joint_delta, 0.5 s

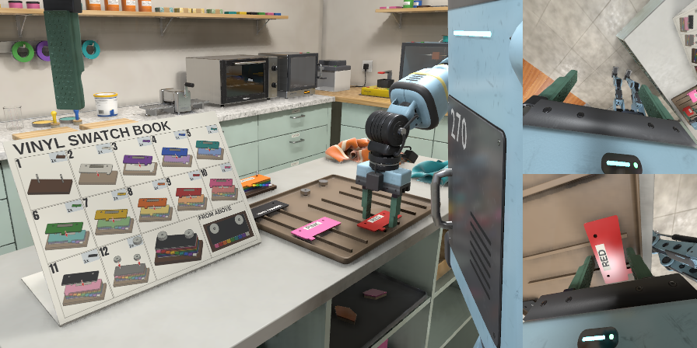R joints 88 106 -124 140 -124 61 -14, 146 -422 23, 0 0 -100, -83 56 0, 58. L joints -26 143 37 92 132 -81 30, 451 301 385, 0 0 -100, 0 -100 0, 110. Torso joints 519. Base. Camera 230 571 434, 18 -94 -30, -98 -19 0

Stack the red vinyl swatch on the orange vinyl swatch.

R499501500501499500499479 B500500500
